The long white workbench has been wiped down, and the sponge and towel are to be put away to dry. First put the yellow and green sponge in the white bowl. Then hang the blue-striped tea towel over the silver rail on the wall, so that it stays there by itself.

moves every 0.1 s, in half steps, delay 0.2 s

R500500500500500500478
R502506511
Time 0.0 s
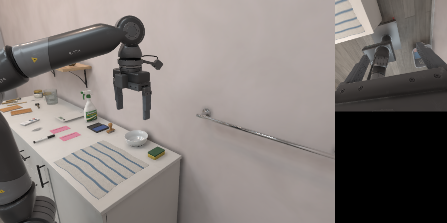C521 R476559391500600501577500436110e388537360

R502518529
R505532552502500498500
R506544571
R505552585503500497500
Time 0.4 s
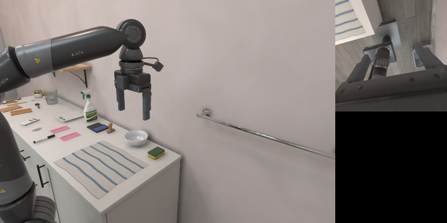C521 R476562397501600501577500436095e388537360

R506556592503500497500
R508556594503500497500
R509558594
R506556594505500497500
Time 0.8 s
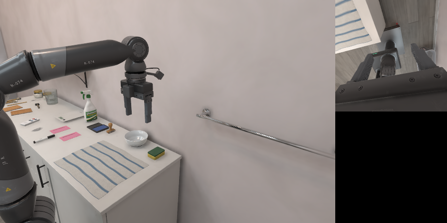C521 R477576419503600503577500436088e393537363

R508558594
R508556594505498497500
R508558594505500497500
R506556594505500497500
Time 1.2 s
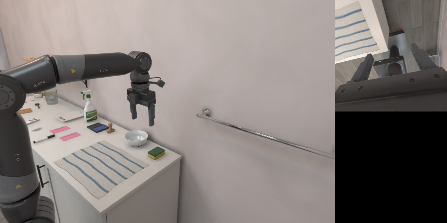C521 R479587437504600505577500436088e401537368

R508558594503500497500
R508558594503500497500
R507556596505500497500
R508556594505500497500
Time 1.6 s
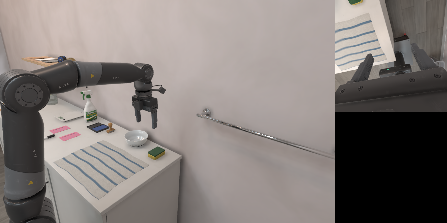C521 R480601459506600507577500436088e411538376

R508556594
R508558594503500497500
R508558594505500497500
R508556594505498497500
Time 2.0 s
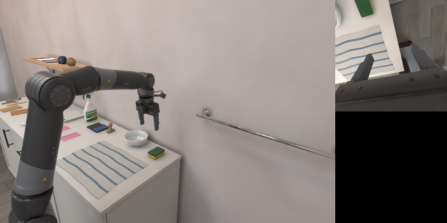C521 R481612477508599509577500436088e422542388

R508558594505498497500
R506560594505500497500
R508562590503500497500
R510568584503500497500
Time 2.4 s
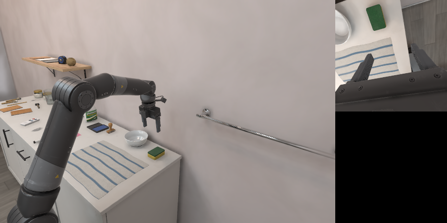C521 R482626500510599512577500436088e432550403

R510576576
R509584559502500498500
R512592540502500498500
R512582521
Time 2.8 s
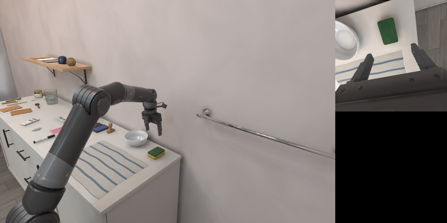C521 R484641514511599512577500436088e438560417

R508564510e521522515
R503536505
R502516500
hold
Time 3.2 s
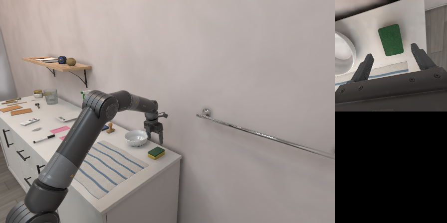C521 R486655517511599513577500436088e442565422

hold
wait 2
R498514500
R496532499500502500500
R500552500
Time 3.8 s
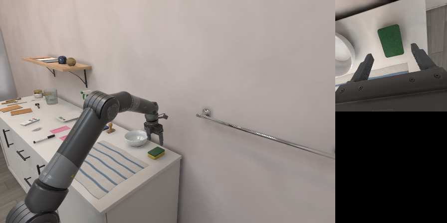C521 R486656517511598513577500436088e442566422

R503562503
R505562505
R505550507
R505540507
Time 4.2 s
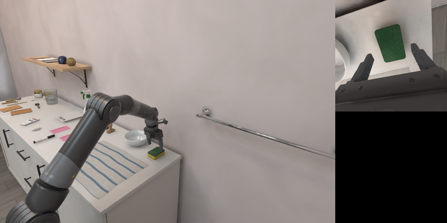C521 R486669518511599513576500435088e444570426

R503532505
R502518502
hold
hold
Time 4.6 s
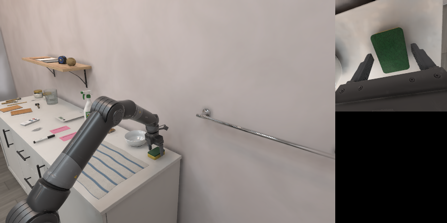C521 R487676519511599513576500435088e446573428

hold
R500500500500500500461
hold
hold
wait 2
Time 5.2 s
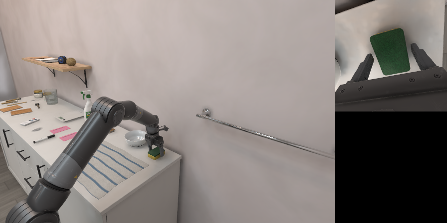C521 R487676519511598513576500435080e446573428

hold
hold
hold
R500490500
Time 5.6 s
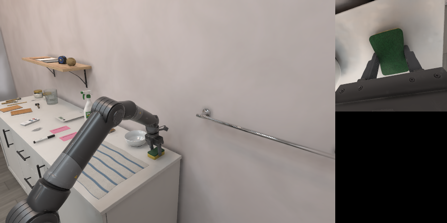C521 R487676519511598513576500435051e446573428

R500474500
R498450502
R495428505
R482418516
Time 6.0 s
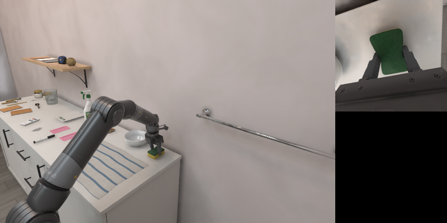C521 R487672519511598513576500435051e445571427

R466422533
R450438550500498500500
R439462560
R432482567500498500500
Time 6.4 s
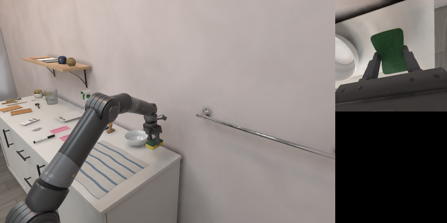C521 R481656524511598513576500435051e440568427

R429494570500498500500
R428498572500498500500
R428502572500496500500
R431504569
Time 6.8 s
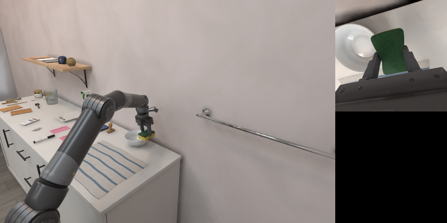C521 R466652538511599513578500437051e433574437

R435510563
R450520548
R476530525
R494528507
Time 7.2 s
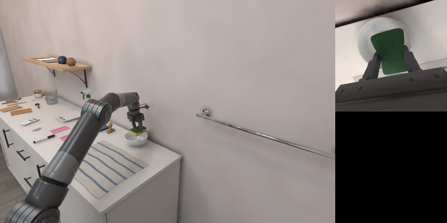C521 R452654552511599513579500438051e427584447

hold
R500502500
hold
R500500500500498500500
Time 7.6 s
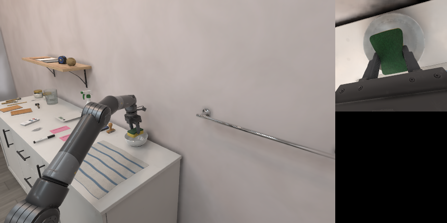C521 R450658554511599513578500438051e427585448

hold
hold
R501516496
R501536494
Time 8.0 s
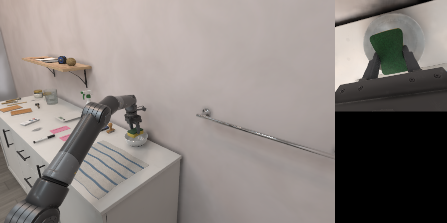C521 R450658554510599513579500439051e427585448

R501550494
R499554496e510510502
R498548498e510510502
R500536498
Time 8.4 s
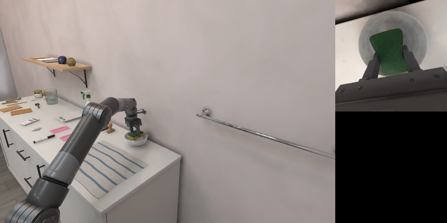C521 R450666553511599513579500439051e428586449

R500520500
hold
hold
hold
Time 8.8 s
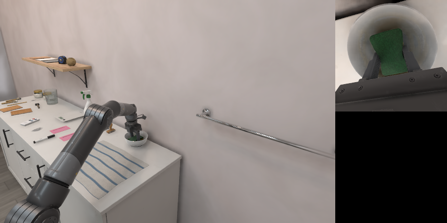C521 R450673553510599513579500439051e429588450

R500500500500500500521
hold
hold
R500498498
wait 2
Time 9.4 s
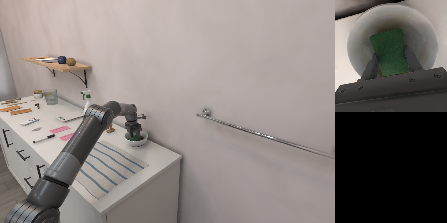C521 R450673553510599513579500439069e429588449

hold
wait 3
R498480500
R498458498
R497432495
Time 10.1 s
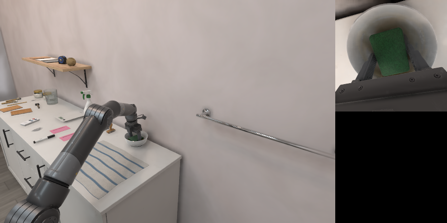C521 R450673553510599513579500439072e429587449

R494418490
R490410471
R489422448498500502500
R489446422495500503500
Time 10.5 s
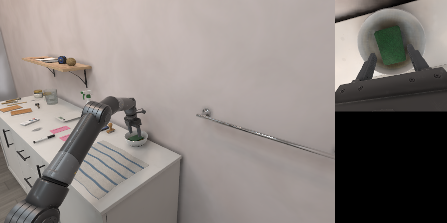C521 R449658551511599514579500439072e427579444

R485476404495500505500
R484492396495500505500
R485498394493500505500
R485500394493500505500
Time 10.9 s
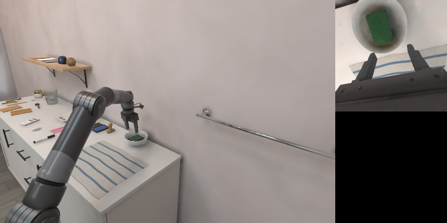C521 R446648534508599511579500439072e426563429

R485500394495500505500
R487498395495500505500
R485498394493500505500
R485500394493500505500
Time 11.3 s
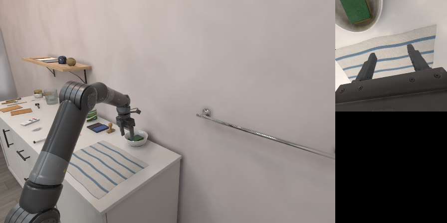C521 R443648511505600508579500439072e422551412

R485500394493502505500
R484502396493500505500
R486512400495500505500
R490536418495500503500
